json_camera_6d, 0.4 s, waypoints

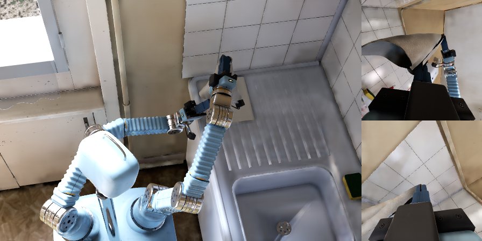R 152 -205 1774, 12 -87 48, 50 -37 -78, 2. L 109 -66 1982, 63 -37 -69, -71 11 -70, 2. Camera 2672, 3 -51 -86
{"right": {"position": [0.152, -0.205, 1.774], "rotation": [-0.857, -0.333, -0.394, 0.502, -0.366, -0.783], "gripper": 0.002}, "left": {"position": [0.109, -0.066, 1.982], "rotation": [-0.331, -0.925, 0.190, -0.707, 0.110, -0.699], "gripper": 0.002}}

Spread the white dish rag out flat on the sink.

{"right": {"position": [0.212, -0.182, 1.774], "rotation": [-0.772, -0.435, -0.464, 0.604, -0.272, -0.749], "gripper": 0.000}, "left": {"position": [0.100, -0.075, 1.928], "rotation": [-0.334, -0.942, 0.021, -0.526, 0.168, -0.834], "gripper": 0.000}}
